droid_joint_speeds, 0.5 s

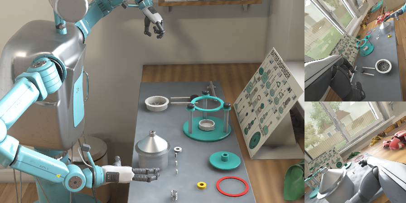R joints 116 113 -146 117 46 26 94, 408 -374 65, 49 84 -24, 87 -50 0, 96, tips 15 -30 112, 21 124 113, 4 124 114. L joints 128 78 -85 120 106 -75 6, 450 287 273, 0 0 -100, -77 64 1, 20, tips 17 -23 106, 17 -71 108, 6 -44 74. Torso joints 199. Base. Camera 513 -1523 865, -4 89 -45, 100 3 -3

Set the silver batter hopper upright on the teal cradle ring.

[-0.44, -0.75, -0.02, 0.05, 1.36, 0.53, -1.13, 0.00, 0.000, 0.000, 0.000, 0.000, 0.000, 0.000, 0.000, 0.000, 0.000, 0.00, 0.00, 0.00, 0.00, 0.00, 0.01, 0.00, 0.79, 0.000, 0.000, 0.000, 0.000, 0.000, 0.000, 0.000, 0.000, 0.000, 0.002, 0.000, 0.000, 0.000]
